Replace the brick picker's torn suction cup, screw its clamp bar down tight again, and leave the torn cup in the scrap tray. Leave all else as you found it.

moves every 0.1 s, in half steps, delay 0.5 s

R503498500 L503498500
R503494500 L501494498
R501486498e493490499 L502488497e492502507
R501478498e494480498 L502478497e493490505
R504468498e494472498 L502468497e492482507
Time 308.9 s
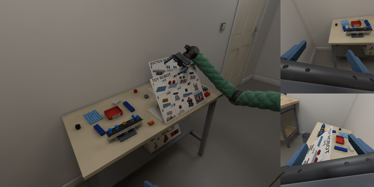C531 R542593472423526441436457564110e674663483 L484595289431535564573537558110e560614140

R504460498e493464499 L504460498e491478508
R503452500e492458501 L503452500e490474510
R503446500e490452503 L501446498e486474512
R501446498e490452503 L501448498e487474510
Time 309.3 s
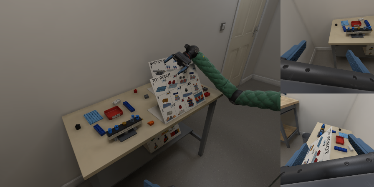C531 R542591472424526441436457564110e674662483 L484593289431535564573536558110e560614140

R501454498e493458499 L502454497e491472508
R503458500e494462498 L502458497e492472507
R503456500e493460499 L502456497e491472508
R501458498e493462499 L503458500e491474508
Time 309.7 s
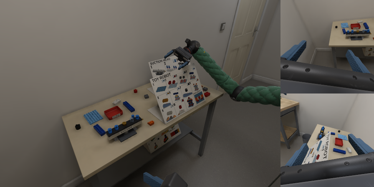C531 R542582472424526441436457564110e674655483 L484584289431535564573537558110e560606140

R501460498e494462498 L501460498e491474508
R503458500e494460498 L501458498e492472507
R504454498e493458499 L502454497e491470508
R504456498e493460499 L504456498e491474508
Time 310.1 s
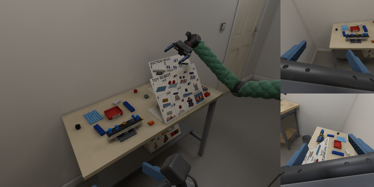C531 R542572472424526441436457564110e673645483 L484574289432535564573536558110e559597141

R503456500e493460499 L504458498e490476510
R501452498e492456501 L501454498e490474510
R501456498e493460499 L502456497e491472508
R503458500e493462499 L502458497e491474508
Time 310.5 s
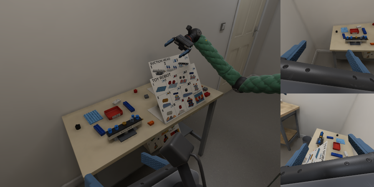C531 R542563472424526441436457564110e673636483 L484565289432535564573536558110e559588141

R503462500e494464498 L504462498e491476508
R504458498e493462499 L503458500e490476510
R504460498e491462498 L502458497e490478510
R503456500e491460498 L502458497e490476510
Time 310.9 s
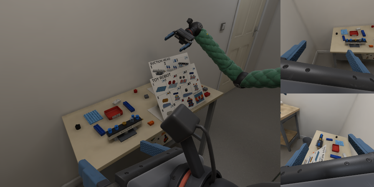C531 R542554472424526441436457564110e673627484 L484556289431535564573536558110e559579141

R501456498e491458498 L502458497e491472508
R501454498e493456499 L502454497e491470508
R503460500e494460498 L504458498e491472508
R504466498e495466496 L504468498e492472507
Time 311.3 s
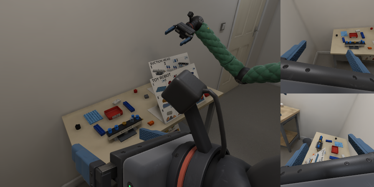C531 R542546472424526441436457564110e673618484 L484548289431535564573537558110e559570141

R504476498e494476495 L501478498e492484507
R503486500e491488498 L501486498
hold
L502496497
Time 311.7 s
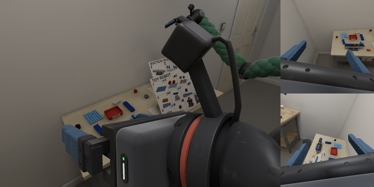C531 R542537472424526441436457564110e673609483 L484539289431535564573536558110e560561140

hold
hold
hold
B502502496
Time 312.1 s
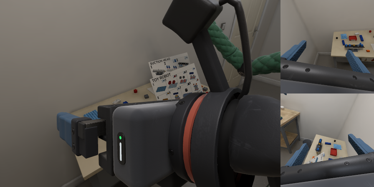C531 R542533472424526441436457564110e674604483 L484535289432535564573536558110e560554140

B506507486
B513514472
B520521458
B525527446
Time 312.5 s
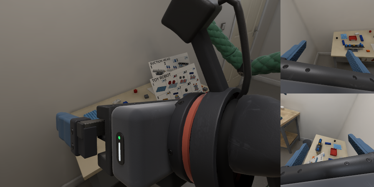C531 R542533472424526441436457564110e674604483 L484535289431535564573536558110e560554140

R497496495 B530532437
B534535430
B534535429
B533534431
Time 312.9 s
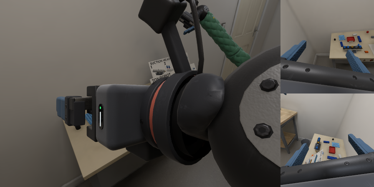C531 R548533478420526446440457568110e678604481 L479534299435535568576537553110e548554144

B531532435
B527528442
B521522454
B515516468
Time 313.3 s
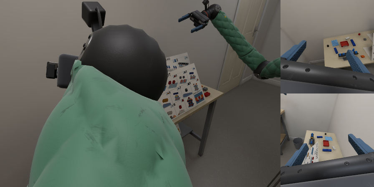C531 R565533491411526463455457578110e693604470 L462535329450535579585536538110e504555163

B508509483
hold
hold
hold
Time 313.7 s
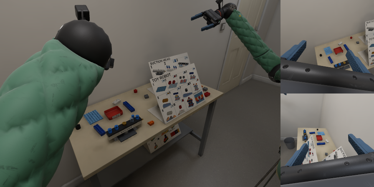C531 R584533501406526480470457585110e708604455 L453535361466535587591536521110e462554190

hold
hold
hold
hold
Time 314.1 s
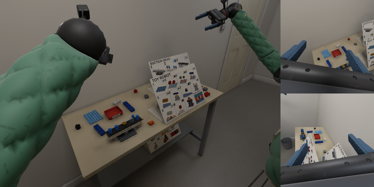C531 R590533502405526484474457586110e712604450 L453535368470535589592536517110e450553200

hold
hold
R501498496500500500495
R492502491500502497500
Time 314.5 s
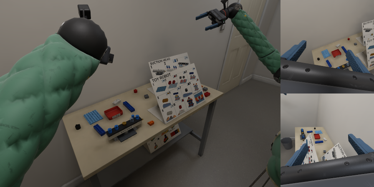C531 R590533503405526484474457586110e712604450 L453535368470535589592536517110e450554201

R480508484499506494495
R464516472499510489500
R450522461500512484495
R435530449499516479500
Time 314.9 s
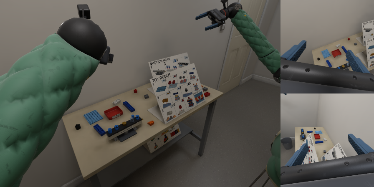C531 R590533502405526484473457586110e712604450 L453535368469535589591537517110e450554200

R427536441497520478496e480478522
R424540438496520476500e465484526
R423542440496520476495e449488529
R424544441496520476500e437492529 L501498498
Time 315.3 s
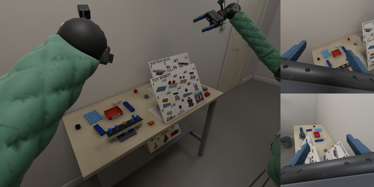C531 R583536498406532488475459588096e713602451 L453535368469535589592536517110e450554201

R429546442494520478496e425500528
R430546443492522478500e413506526
R432548441492522478496e403508523
R430548440492520478500e397510518
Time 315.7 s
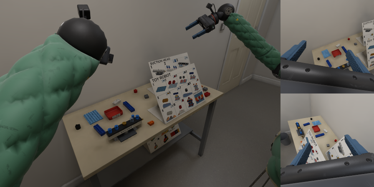C531 R567545486412548500481465592087e710597455 L453535368469535589591537517110e450554201

R433550443492520478496e393514513
R432554441492522478500
R433554443490522480496
R435552444490520480500
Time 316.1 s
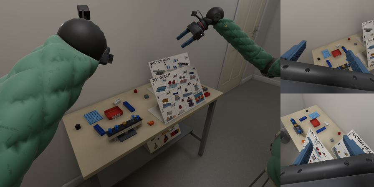C531 R550556474423563511491473596079e696596461 L453535368469535589592536517110e450555201

R435556444490520480496
R436556445491522483500
R438556444490522484496e401512484
R436560442488522483500e411490494
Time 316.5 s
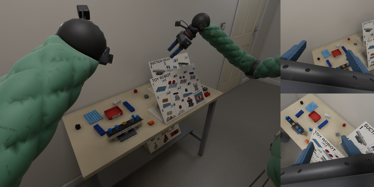C531 R534567461436575518503480598071e674599464 L452535368469535589592536517110e450554201

R438560444489522481496e420462508
R439560445488522483500e423456508
R439560445487520485496e420464498
R438564444487520485500e418466494
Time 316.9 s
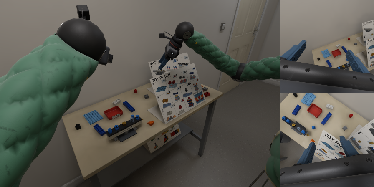C531 R521579451449584521515485598067e651602463 L452535368469535589592536517110e450554201

R441562446487522485496e415480485
R441562446487522485500e414480481
R439564445487520485496e413496468
R441564446487520487500e415518453
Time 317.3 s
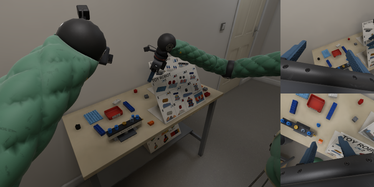C531 R504595437466592520531491595055e634596463 L452535368469535589592536517110e450555201

R442566444487522487497
R442564447487522487500
R443566446487520487500
R449560452487518490500
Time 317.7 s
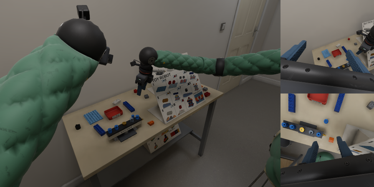C531 R490609425481597515546495589047e617590461 L452535368469535589592536517110e450555201

R458548460491516493500
R472534471494512495500
R482520481497506498500
R493506492498502499500
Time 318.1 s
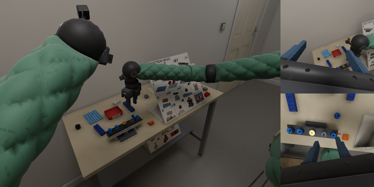C531 R476624414493600507559498580044e600595450 L452535368469535589592536517110e450555202

hold
hold
hold
hold
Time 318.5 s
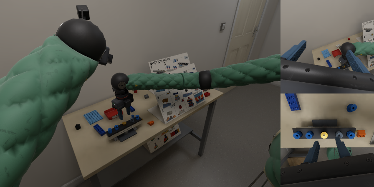C531 R468635406500600501567499574044e589600440 L452535368470535589592536517110e450555202

hold
R504494501
hold
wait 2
R501506498500500500494
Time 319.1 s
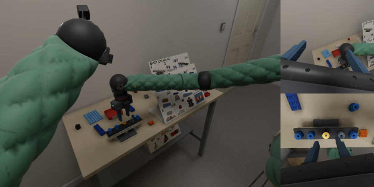C531 R467636405500600500568500574044e587601439 L453535368469535589592536517110e450555202

R500518497
R498530499
R498540499
R498540499
R500532500500500503500e495518481
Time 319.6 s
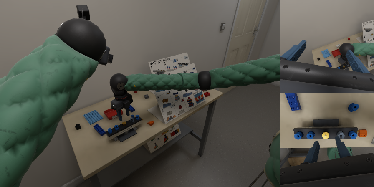C531 R467635405500600500568500574044e588601439 L453535368470535589592536517110e450555202

R502520501
R504512498
hold
hold
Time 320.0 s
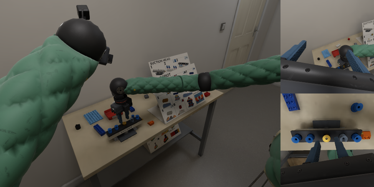C531 R466640405501600500568499574038e588603437 L453535368469535589592536517110e450555202

R502496501500500500462
hold
hold
hold
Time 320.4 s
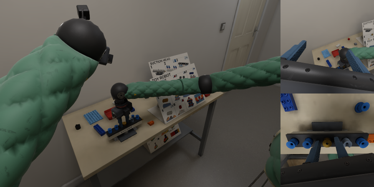C531 R466648405500600500568500574038e589606436 L453535368470535589592536517110e450555202

hold
hold
hold
hold
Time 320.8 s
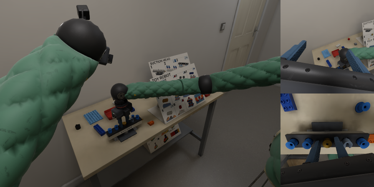C531 R466648405500600500568500574038e588606436 L453535368470535589592536517110e450555202

R503496500500458500500
R503496500500414500500
R503496500500394500500
R503496500500394500500e486464515
R503496500500396500500
R504496498500394500500
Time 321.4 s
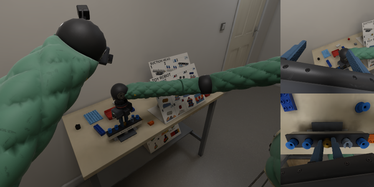C531 R466648405500600500568500574022e588606436 L453535368470535589592536517110e450555202

R504496498500394500500
R504496498500394500500
R504496498500394500500e485472503
R504496498500396500500
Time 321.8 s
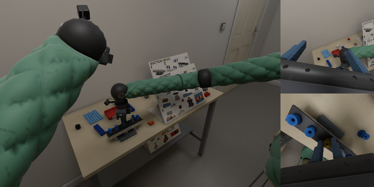C531 R466648405500600500494500600022e588598441 L453535368470535589592536517110e450555202

R504496498500396500500
R504496498500396500500
R504496498500396500500
R504496498500396500500e484480498
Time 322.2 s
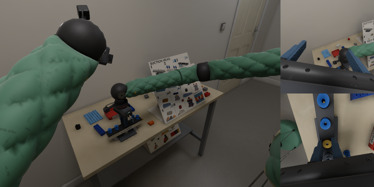C531 R466648405500600500431500572022e586589445 L453535368470535589592536517110e450555202

R504496498500394500500
R504496498500394500500
R504496498500394500500
R504496498500394500500
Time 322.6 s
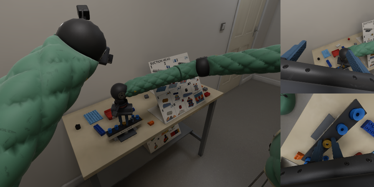C531 R466648405500600500400500492022e585582447 L453535368469535589592536517110e450555202

R504496498500394500500
R504496498500402500500
R504496498500440500500
R506496499500480500500
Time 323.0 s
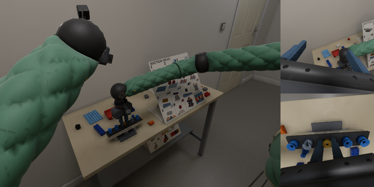C531 R466648405500600500436500423022e584576449 L452535368469535589592536517110e450555202

R506496499500496500500
hold
R504496498500500500515
R504496498500502500510e491514488
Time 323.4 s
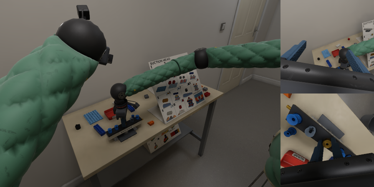C531 R466648405500600500498500400022e583571450 L453535368469535589592536517110e450555202

hold
hold
R502496501500508500500
R502498501500544500500
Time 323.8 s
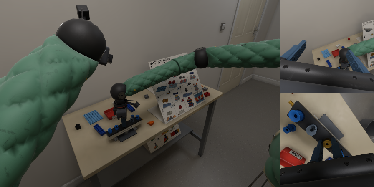C531 R466648405500600500508500400022e583570450 L452535368470535589592536517110e450555202

R503498500500584500500
R504496498500606500500
R503496500500606500500
R503498500502608501500e496536482
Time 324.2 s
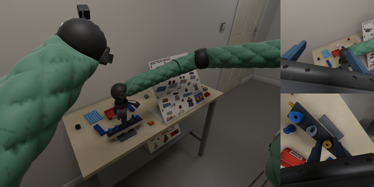C531 R466648405500600500507500400032e583571450 L453535368470535589592536517110e450555202

R503498500502608501500
R503496500500606500500
R503496500500610500500
R503498500500606500500
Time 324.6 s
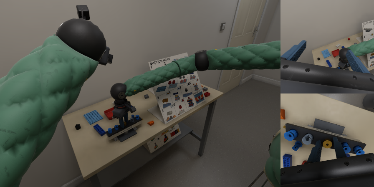C531 R466648405501600500447500415032e583574450 L452535368470535589592536517110e450555202

R502498497500608503500e498540480
R503496500502606501500
R503498500500608500500
R503496500500608500500
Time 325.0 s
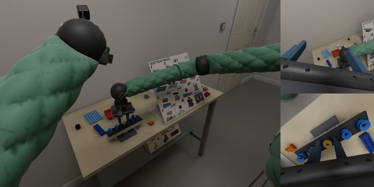C531 R466648405501600500402501481032e585580448 L453535368470535589592536517110e450555202

R504498498500608500500
R503496500502606501500e495540474
R503498500500606500500
R503498500500606500500
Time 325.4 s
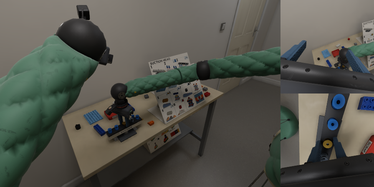C531 R466648405500600500419500558032e586587446 L453535368470535589592536517110e450555202

R503498500500606500500
R503498500500608500500e493540467
R503496500502608501500
R504496498501606498500
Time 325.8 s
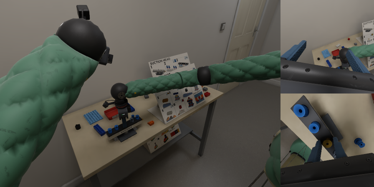C531 R466648405500600500487500599032e587594443 L453535368470535589592536517110e450555202

R503496500500606500500e490542457
R503498500500608500500
R503500500501606498500
R501498498501608498500
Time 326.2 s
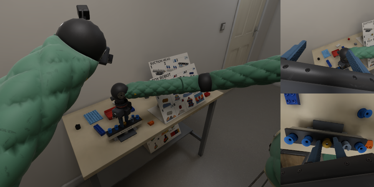C531 R466648405500600499563501577032e588603438 L453535368470535589592536517110e450555202

R503496500502608501500e488542447
R503496500502606501500
R504498498500598500500
R503498500500562500500
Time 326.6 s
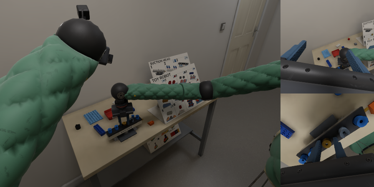C531 R466648405500600499600500507032e589612430 L453535368470535589592536517110e450555202

R503498500
hold
R503496500500500500468
hold
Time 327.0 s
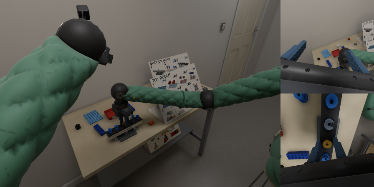C531 R466648405500600500574500433032e588622420 L453535368470535589592536517110e450555202

hold
hold
hold
hold
R504496498500492500500
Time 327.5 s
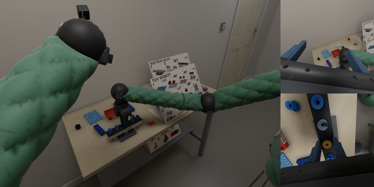C531 R466648405500600500561500420032e588625417 L453535368470535589592536517110e450556202

R502496497500456500500e492458542
R504496498500416500500
R503496500502396501500
R504496498502388501500
R504496498500390500500
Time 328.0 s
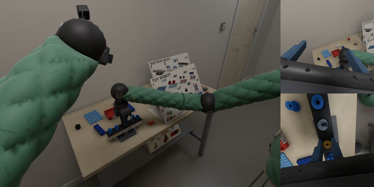C531 R466648405500600500561500420022e588625417 L453535368470535589592536517110e450555202

R504496498500386500500
R504496498502388501500
R504496498502390501500e487460520
R504496498500386500500
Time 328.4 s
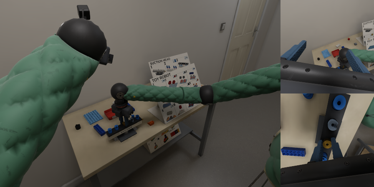C531 R466648405500600500592500462022e589616427 L453535368470535589592536517110e450555202

R504496498500388500500
R504496498500388500500
R504496498500388500500
R506496499500390500500
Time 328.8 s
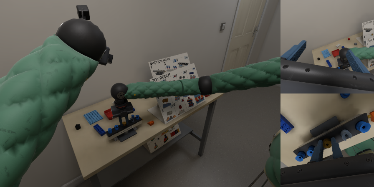C531 R466648405500600500591500542022e588605436 L452535368469535589592536517110e450555202

R506496499500388500500e485470506
R506496499500390500500
R506496499500390500500
R506496499500388500500
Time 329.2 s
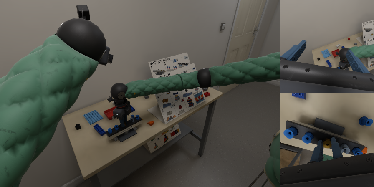C531 R466648405500600500529500596022e587596442 L453535368469535589592536517110e450555202

R506496499500390500500
R506496499500390500500
R504496501500388500500e484478498
R504496501500390500500
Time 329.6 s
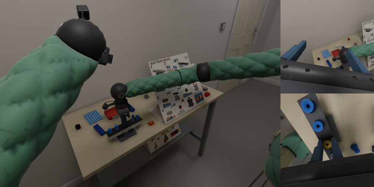C531 R466648405500600500458500591022e586589445 L452535368469535589592536517110e450555202

R504496501500390500500
R504496501500388500500
R503496500500390500500
R503496500500388500500
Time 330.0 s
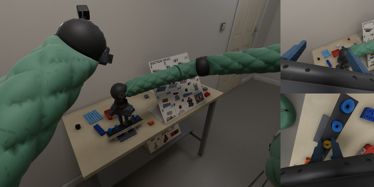C531 R466648405500600499402500519022e585581448 L453535368469535589592536517110e450555202

R503496500500388500500
R503496500500390500500
R503496500500398500500e488492493
R503496500500432500500
